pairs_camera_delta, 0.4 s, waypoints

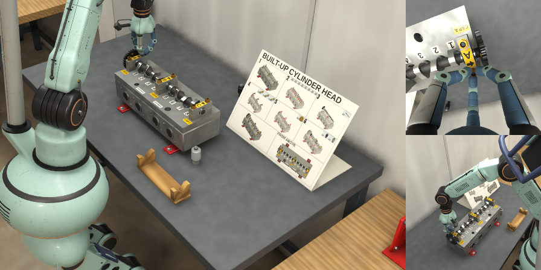R -221 -309 1956, -5 77 64, 14 -63 76, 8, tips 0 -12 147, 11 6 146, -10 5 147. Base. Camera 1988, 1 -78 -62

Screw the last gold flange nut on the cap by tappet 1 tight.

position x=+0 y=+0 z=+1 rotation rx=-2.7 ry=+39.8 rz=+34.0 grip=-8 thumb thumb_x=+0 thumb_y=+9 thumb_z=-4 index index_x=-11 index_y=-5 index_z=-6 middle middle_x=+11 middle_y=-6 middle_z=-6 | base forward=+0 left=+0 turn_left=+0.0
